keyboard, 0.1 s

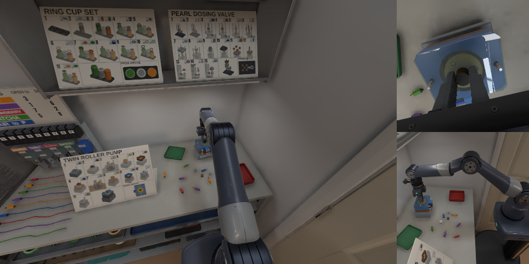R 46 640 709, 0 100 -1, 95 0 30, 21. Base. Camera 774, 0 62 78, 100 0 0

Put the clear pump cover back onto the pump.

> z11
